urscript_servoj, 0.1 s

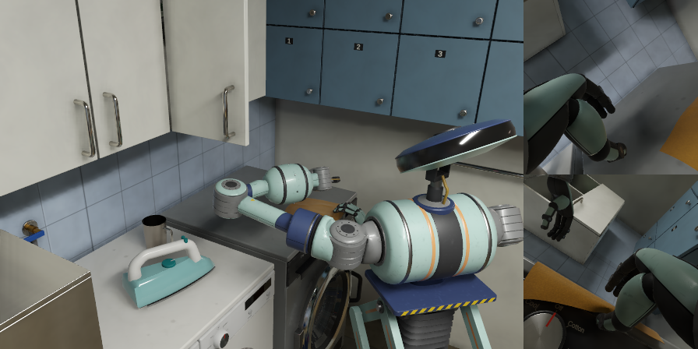R joints 55 29 -92 84 74 56 -17, 596 28 848, 68 73 -8, 5 6 100, 36, tips 15 20 125, 21 71 126, 4 72 125, -12 72 122. L joints 104 53 -96 133 33 -102 97, 545 245 1000, 45 21 -87, -79 -36 -50, 49, tips 15 -15 124, 21 -79 125, 4 -80 125, -12 -80 121. Torso joints 286. Camera -924 663 1716, 90 -20 -39, -22 -98 0
servoj([0.9519, 0.5114, -1.5988, 1.4732, 1.2872, 0.9691, -0.2905]) # right
rq_move(159) # right
set_thumb([0.015, 0.020, 0.125]) # right
set_index([0.021, 0.071, 0.126]) # right
set_middle([0.004, 0.072, 0.125]) # right
set_ring([-0.012, 0.072, 0.122]) # right
servoj([1.8079, 0.9225, -1.6681, 2.3193, 0.5770, -1.7824, 1.6916]) # left
rq_move(124) # left
set_thumb([0.015, -0.015, 0.124]) # left
set_index([0.021, -0.079, 0.125]) # left
set_middle([0.004, -0.080, 0.125]) # left
set_ring([-0.012, -0.080, 0.121]) # left
set_torso([0.286])

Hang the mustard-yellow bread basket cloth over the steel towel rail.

servoj([0.9543, 0.5137, -1.5954, 1.4790, 1.2903, 0.9643, -0.2925]) # right
rq_move(184) # right
set_thumb([0.015, 0.025, 0.125]) # right
set_index([0.021, 0.065, 0.126]) # right
set_middle([0.004, 0.067, 0.125]) # right
set_ring([-0.012, 0.067, 0.122]) # right
set_ring([-0.012, -0.079, 0.121]) # left
